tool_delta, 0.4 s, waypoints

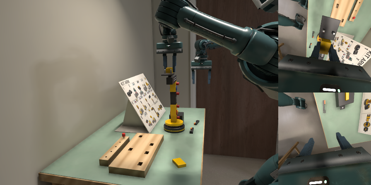R 350 183 1218, 0 100 0, -95 0 31, 74. L 136 83 972, -1 100 1, -95 -1 31, 27. Base. Camera 1164, -1 18 98, 100 5 0

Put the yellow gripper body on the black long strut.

R500499500500500500500 L500500507501500500474 B500500500
